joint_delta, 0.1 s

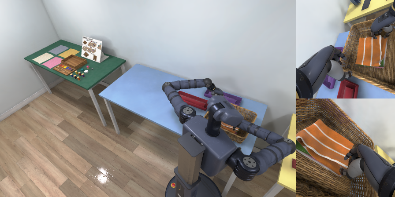R joints 82 10 -104 103 38 -70 85, 488 90 60, 3 1 -100, 93 36 3, 18, tips 15 24 124, 15 70 126, 6 43 74, -10 40 66, -21 39 59. L joints 88 80 -83 117 86 -58 10, 489 310 207, 0 0 -100, -87 49 0, 26, tips 15 -19 125, 15 -75 126, 6 -44 75, -10 -40 66, -22 -39 60. Torso joints 678. Base. Camera -512 -366 1336, 33 65 -69, 84 -54 -10

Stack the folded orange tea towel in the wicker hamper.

R483500494494475505512499t500500501i500500500m500500500r500500500l500500500 L500500500500500500500501t500500500i500500500m500500500r500500500l500500500 B500500500
